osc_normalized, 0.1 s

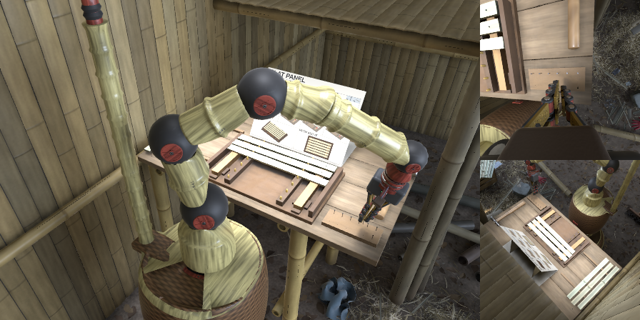R 364 -354 873, 10 24 -96, 0 -97 -24, 2. Base. Camera -522 -485 1713, 66 44 -61, 54 -84 -2

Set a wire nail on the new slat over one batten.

[0.033, 0.135, 0.014, -0.010, 0.002, 0.005, 1.00, 0.000, 0.000, 0.000]
